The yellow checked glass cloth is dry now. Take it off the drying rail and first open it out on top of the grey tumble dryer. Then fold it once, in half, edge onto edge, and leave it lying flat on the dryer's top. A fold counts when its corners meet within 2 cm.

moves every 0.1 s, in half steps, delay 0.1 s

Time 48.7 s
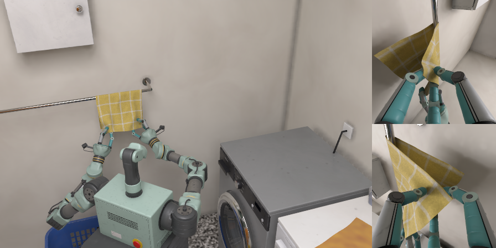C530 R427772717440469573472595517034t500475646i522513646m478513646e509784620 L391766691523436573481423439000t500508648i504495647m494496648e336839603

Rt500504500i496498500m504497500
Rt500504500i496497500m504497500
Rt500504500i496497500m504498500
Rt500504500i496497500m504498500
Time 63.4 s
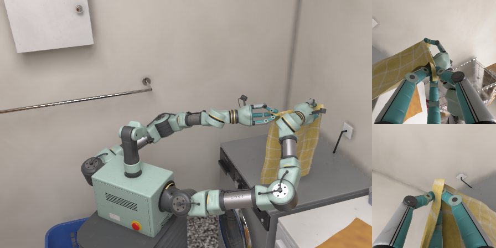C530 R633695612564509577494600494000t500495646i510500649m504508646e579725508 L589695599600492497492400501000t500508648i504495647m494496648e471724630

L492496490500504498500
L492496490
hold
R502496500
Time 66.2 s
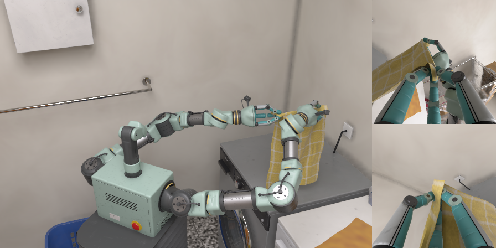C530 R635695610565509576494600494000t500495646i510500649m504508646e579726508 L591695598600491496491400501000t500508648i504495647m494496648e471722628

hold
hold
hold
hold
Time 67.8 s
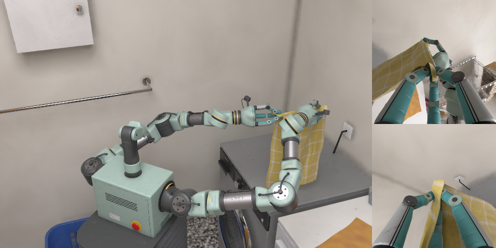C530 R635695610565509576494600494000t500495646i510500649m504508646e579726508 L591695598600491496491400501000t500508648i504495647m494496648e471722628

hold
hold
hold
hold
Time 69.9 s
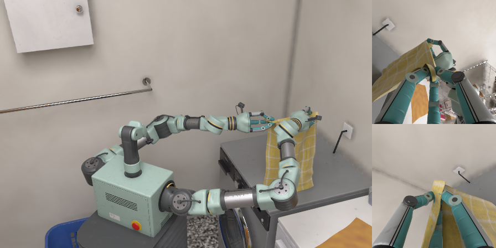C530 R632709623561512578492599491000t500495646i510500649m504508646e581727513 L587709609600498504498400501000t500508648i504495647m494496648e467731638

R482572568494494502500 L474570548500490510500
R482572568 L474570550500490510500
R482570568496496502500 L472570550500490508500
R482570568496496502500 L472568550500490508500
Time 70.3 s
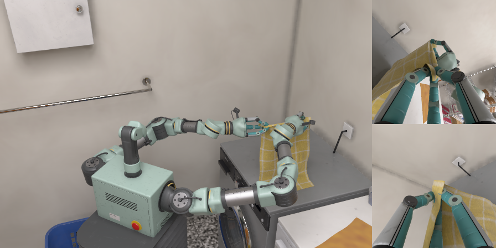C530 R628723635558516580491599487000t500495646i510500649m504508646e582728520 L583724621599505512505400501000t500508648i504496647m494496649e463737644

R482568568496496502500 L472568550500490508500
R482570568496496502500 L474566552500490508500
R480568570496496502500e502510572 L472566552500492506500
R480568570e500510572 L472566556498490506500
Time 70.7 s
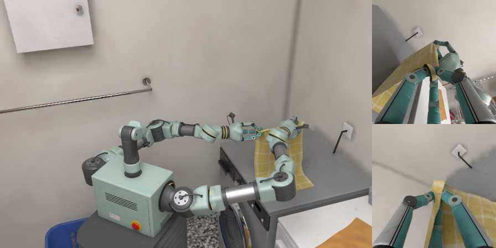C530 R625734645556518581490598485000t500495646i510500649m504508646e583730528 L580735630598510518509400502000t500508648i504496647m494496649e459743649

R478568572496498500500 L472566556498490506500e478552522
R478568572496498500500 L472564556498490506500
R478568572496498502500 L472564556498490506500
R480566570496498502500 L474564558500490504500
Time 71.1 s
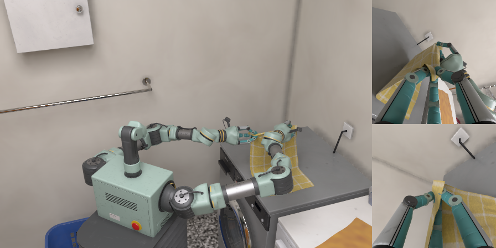C530 R621748658554521582489598482000t500495646i510500649m504508646e583732539 L576748643596514525514401505000t500508648i504496647m494496649e454751653

R480566570 L474564556500490504500
R480566570498498500500 L474564556498490506500
R478568570498496500500 L474564556498490506500
R478566570496496502500 L472564558498490506500
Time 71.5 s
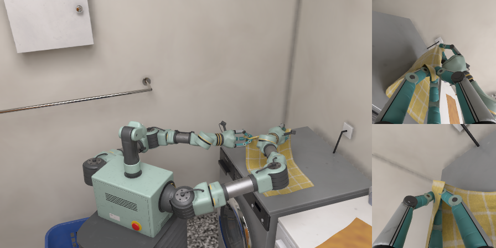C530 R618760670552524582487597480000t500495646i510500649m505508646e582736551 L572760655593518532516402506000t500508648i504496647m494496649e450758656

R478568570 L474566558498490506500
R478566572496498502500 L474564560498490506500
R478568570 L474566558498488506500
R478566570496498500500 L474564558500488506500
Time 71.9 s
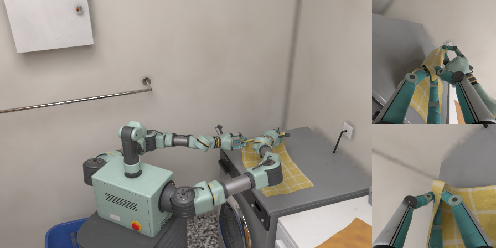C530 R614770680550526582487597478000t500495646i510500649m505508646e579742563 L569770665590522537520402509000t500508648i504496647m494496649e446763658

R478564568496498500500 L474562556500488506500
R480560566496496500500 L476556556498490506500
R480554562 L476552552498490506500
R480550560498498502500 L478548550498490506500
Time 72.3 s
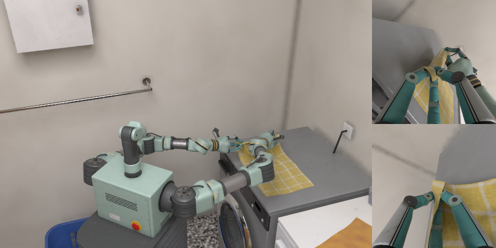C530 R610783693548529583486596475000t500495646i510500649m505508646e574748576 L565783678586526544523403512000t500508648i504496647m494496649e444768658

R480544558496500502500 L478542548498492506500
R482540556 L480538546496492508500
R482534552496502500500 L480532544494492508500
R484532548496502502500 L480528542494492508500
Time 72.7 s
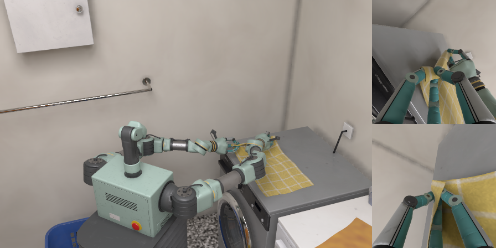C530 R607791703547531583485595473000t500495646i510500649m505508646e566753587 L561791688582530549526405516000t500508648i504496647m494496649e442770658

R484528544496500502500 L482524536496492508500
R486528538494500502500 L484522534498492506500
R488518530498500500500 L486516526498494506500
R490504518
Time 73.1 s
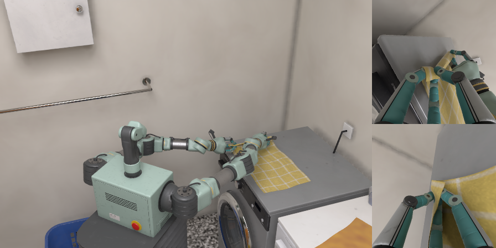C530 R605797712546535582483594470000t500496646i510500649m505508645e555757598 L559797696578535552529406520000t500508648i504496647m494496649e443770658

hold
L496498492
R496496490500502498500
hold
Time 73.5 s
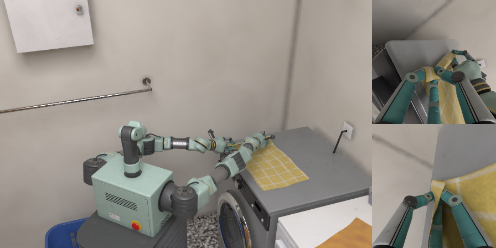C530 R604798715546535582483594470000t500496646i510500649m505508645e548760604 L558798699576537553530407521000t500508648i504496647m494497649e443769658

R496498490
hold
L496496492
hold
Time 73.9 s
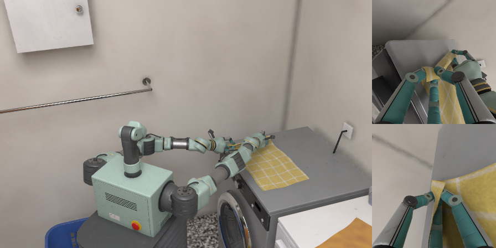C530 R604798715546535582483594470000t500496646i510500649m505508645e548760604 L558798699576537553530407521000t500508648i504496647m494497649e443769658

hold
R496500490 L496498494498500502500
R496504490 L496502498496498504500
R494508492 L498506502494496508500
R494510492 L498508502494496510500
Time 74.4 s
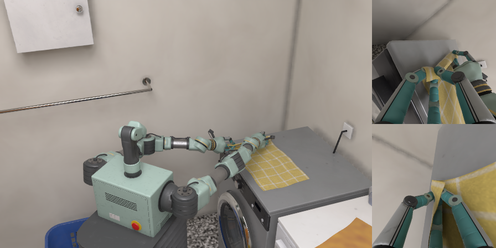C530 R604798715546535582483594470000t500496646i510500649m505508645e548760604 L558799699575539553531408523000t500508648i504496647m494497649e444769658

R492508492 L498506502496496508500
hold
L498498494
hold
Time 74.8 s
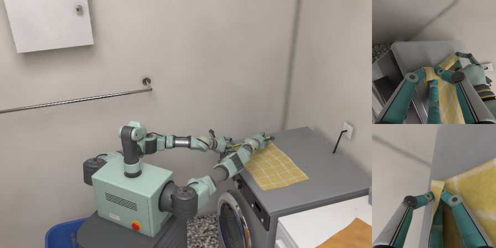C530 R604800715547534582483594470000t500496646i510500649m505508645e546762605 L558801701572544555534410527000t500508648i504496647m494497649e446767657

hold
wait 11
R498492482 L502486484502504500500
R500480474502498498500 L504476476502504498500
R502468468506496496500 L506466470504506496500
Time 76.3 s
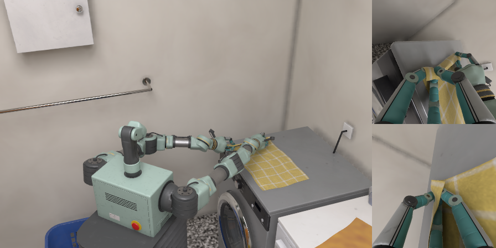C530 R604800715547535581483594470000t500496646i510500649m505508645e546762605 L558800700572544554535410526000t500508648i504496647m494497649e446767657

R502462468508494496500 L506464468504506496500
R504462468506494496500 L508462468504506496500
R508452462508492496500 L510450460504508494500
R514438450510490496500 L516434448504510492500
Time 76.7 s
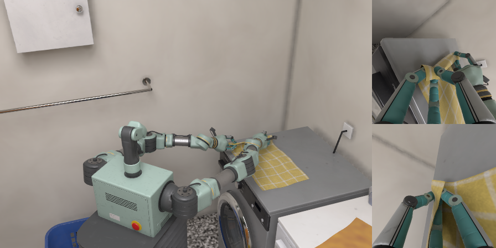C530 R605794710545531584486595473000t500495646i510500649m505508645e558758596 L560794696574541553533409524000t500508648i504496647m494496649e445765658

R518424440514486494500 L520418436506512490500
R522416436514486494500 L522414430508514490500
R522420434514486494500 L524416426508514490500
R524426432514486494500 L524422424508514490500
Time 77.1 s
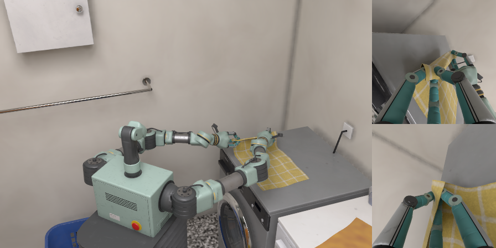C530 R608784702540524588490597478000t500496646i510500649m505508645e570753582 L563784688578536550530407520000t500508648i504496647m494496649e445761658

R526434426512484494500 L526430418506514490500
R530438420508484496500 L528438412506516492500
R532446412506484496500 L532446404506518492500
R534456408504486498500 L533454398504518492500
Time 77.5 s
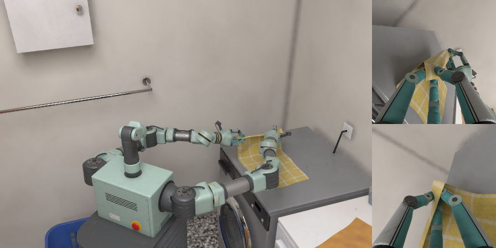C530 R614771688532517593494599484000t500496646i510500649m505508645e578750566 L568771674584530544527405514000t500508648i504496647m494496649e448757657

R534470406504486498500 L533468396504518492500
R534482408504486498500 L533480396504518492500
R534500410498486500500 L531498400504516494500
R534514412494488500500 L531512400502514496500
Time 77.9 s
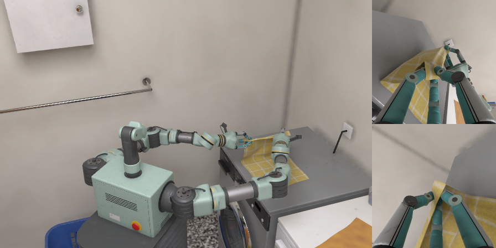C530 R619766674526515595496599486000t500496646i510500649m505508645e584747550 L573766660589526538524403510000t500508648i504496647m494496649e452755654

R532528416488490502500 L529528402502512498500
R532540418486490502500 L530538404500512498500
R530546422486490502500 L528546410502512498500
R530550426486490502500 L526550416500510498500
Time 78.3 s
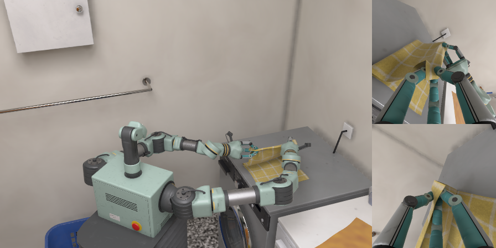C530 R625772658519521596496598480000t500496646i510500649m505508645e585745538 L580772643592525531524403508000t500508648i504496647m494496649e458760649

R526550432486492502500 L522550422500510500500e532552458
R522548440486492500500 L520548426e530546458
R520546448486494500500 L518546434500506500500
R516548454486496500500 L514544440500506500500
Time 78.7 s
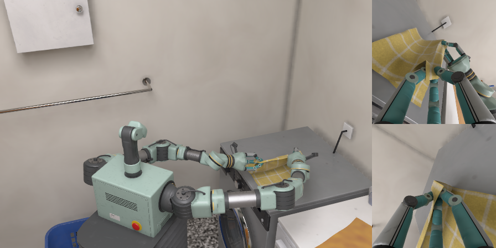C530 R630781646514528595496596472000t500496646i510500649m505508645e586746531 L584781632593525528524403507000t500508648i504496647m494496649e463768643

R514546460488496500500 L512544446
R514546462488496500500 L512544452500504502500
R514544466488496500500 L510544452500504502500
R514546466486496502500 L510544454500504502500
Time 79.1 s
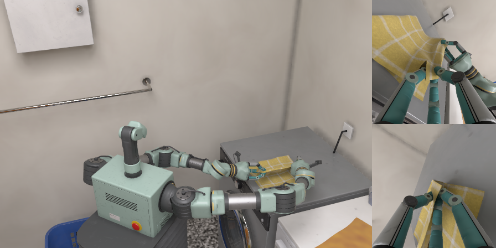C530 R632789639512535593496594465000t500496646i510500649m505508645e586747529 L587789624593526526525404507000t500508648i504496647m494496649e467773637

R512544466486496500500 L510544452500506502500
R512544466486496500500 L510542454
R508532476 L506528462
R504518486494498500500 L502514474
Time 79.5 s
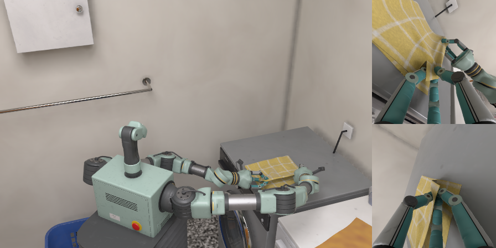C530 R635797633509542590496591458000t500496646i510500649m505508645e586748528 L589798618593528524527404507000t500508648i504496647m494497649e469777632

hold
hold
hold
L496492488t500472481i471519473m532518471
L496490488t500485489i484512485m519511483
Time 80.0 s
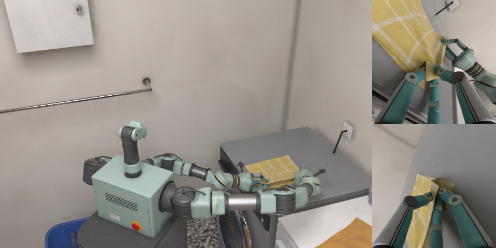C530 R635799632509543590496590457000t500496646i510500649m505508645e586749528 L590799617593528524527404507000t500508648i504496647m494497649e470779630

L496486488t500503496i504500496m499499495
Lt500512498i514494499m488493498
L496488490t500512499i515493501m486492500
L496490490
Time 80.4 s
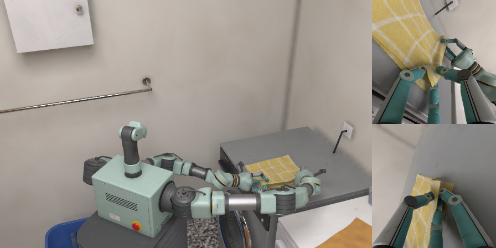C530 R635799632509543590496590457000t500496646i510500649m505508645e586749528 L589798617593528524527404507005t500513645i508495644m492495645e470779631

L484492484t500503501i505497501m496497501
L472494476i501499501
L460496470
L456496470
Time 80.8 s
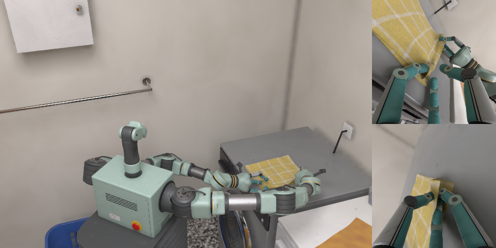C530 R635799632509544590496590457000t500496646i510500649m505508645e586749529 L588798614593528523527404507027t500522647i519489646m481489647e469779631

L452492470
L446488472
L434478478500496500500
L422466484500494500500
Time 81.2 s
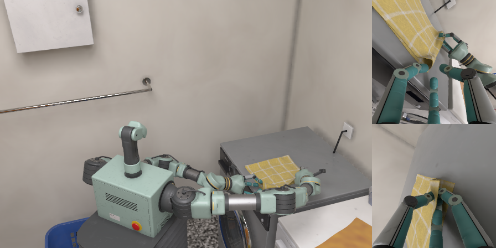C530 R635799632509544590496590457000t500496646i510500649m505508645e586749529 L578797609593528523527404507027t500521647i519489647m482489647e466783634

L408456492500490500500
L398448497500490500500
L392444501500488500500
L388440503500488500500
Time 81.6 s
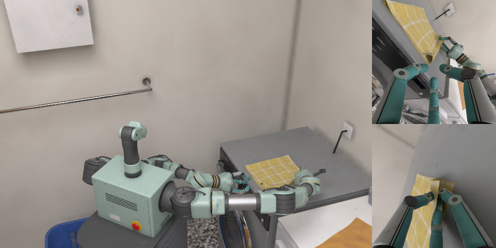C530 R635799632509544590496590457000t500496646i510500649m505508645e586749529 L563790608592528528526404508027t500521647i519489647m482489647e460787638

L388440503500486500500
L394442503500488500500
L426458500
L460476500
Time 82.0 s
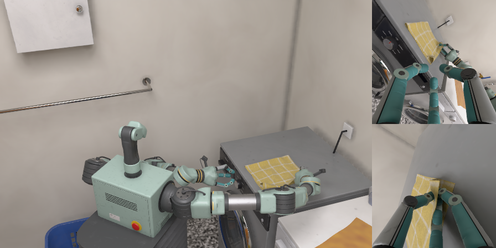C530 R635799632509544590496590457000t500496646i510500649m505508645e586749529 L544780609590528534526404510027t500521647i519489647m482489647e455792640

hold
L496496500502498498500
hold
L498498498
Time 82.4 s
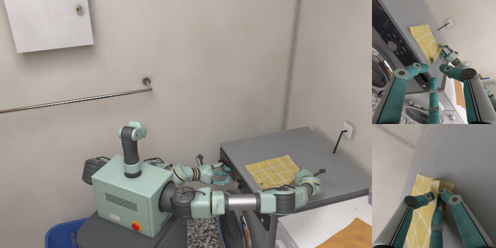C530 R635799632509544590496590457000t500496646i510500649m505508645e586749529 L542779609589527535525404510027t500521647i519489647m482489647e454793640

L498498498500500500500
L500498498502502502500t500503500i502499500m498499500
L516504502516514508500
L534510508532526516500t500502500m498499500e492430548
L548518512544536522500e490406558
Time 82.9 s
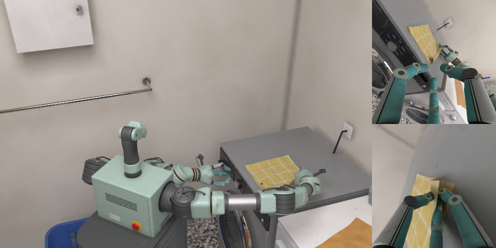C530 R635799632509544590496590457000t500496646i510500649m505508645e586749529 L543779609590527534527404507030t500524647i520489647m480488647e454792641

L552518514546540524500e492400552
L552518512548542524500
L552516512548542526500
L552516512548542526500
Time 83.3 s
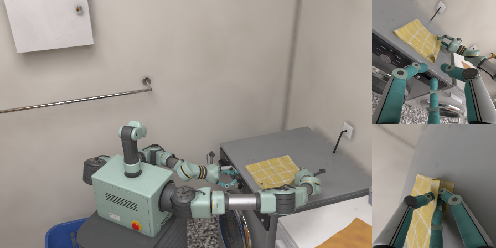C530 R635799632509544590496590457000t500496646i510500649m505508645e586749529 L552783610592532523537411475032t500524647i521488647m480488647e453776650

L552516512548542524500
L554518512548542524500
L554518512548542524500
L552516512548542526500
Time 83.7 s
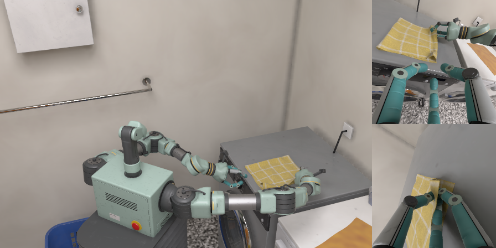C530 R635799632509544590496590457000t500496646i510500649m505508645e586749529 L560786612591539512539426446032t500524647i521488647m479488647e455758652

L552516510546540524500
L550514508536532518500
L550516506524520512500
L548518504
